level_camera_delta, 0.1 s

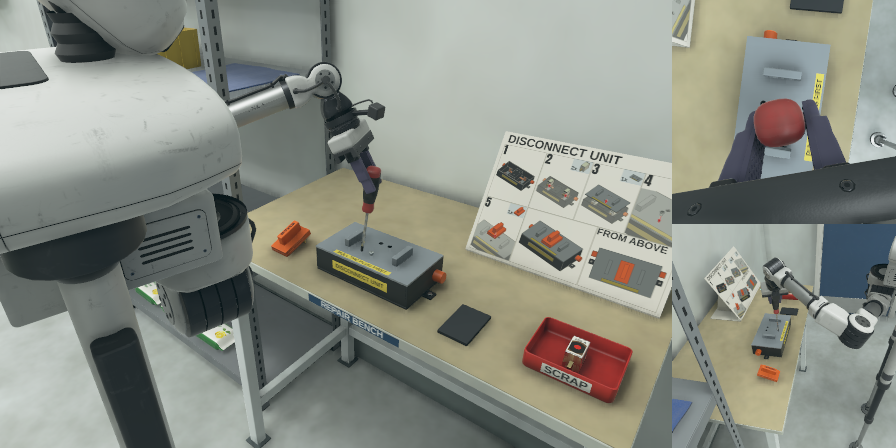R 63 410 919, 42 89 -17, -36 -1 -93, 32. Base. Camera 649, -1 48 88, 100 3 0

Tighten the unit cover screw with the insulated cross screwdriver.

R501499499509500522498 B500500500
